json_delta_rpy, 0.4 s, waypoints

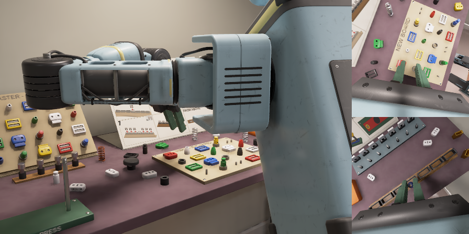R 555 -397 116, 50 0 -87, 0 -100 0, 15. L 391 261 111, 20 -36 -91, -87 -50 0, 26. Base. Camera -618 510 397, 94 -23 -24, -24 -97 0

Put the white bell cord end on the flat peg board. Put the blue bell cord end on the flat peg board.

{"right": {"position": {"x": 0.6, "y": -0.2, "z": -0.5}, "rotation": {"roll": 0.0, "pitch": 0.2, "yaw": 0.0}, "grip": 0.08}, "left": {"position": {"x": 0.5, "y": -0.3, "z": -0.2}}, "base": {"forward": -35.5, "left": 60.3, "turn_left": -6.5}}
